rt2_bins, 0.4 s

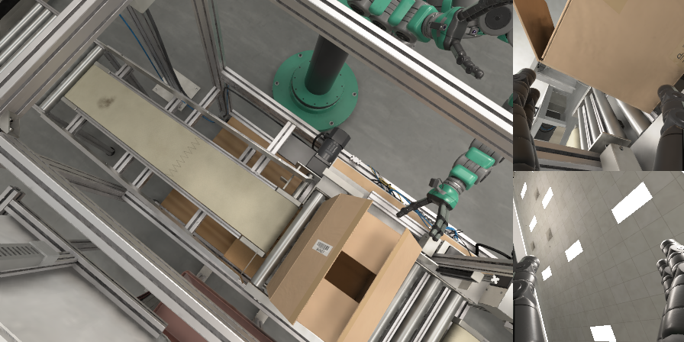R 318 412 599, 29 64 71, -69 -37 63, 126, tips 0 -75 146, 12 74 147, -12 74 147. L 582 659 174, 98 -6 -17, -18 -50 -85, 126, tips 0 75 145, 12 -74 147, -12 -74 147. Camera 947 303 1208, -16 -12 -98, -66 76 1

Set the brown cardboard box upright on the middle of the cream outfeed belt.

0 146 167 58 144 123 159 0 128 128 128 128 128 128 128 128 128 136 159 111 187 135 112 0 128 128 128 128 128 128 128 128 128
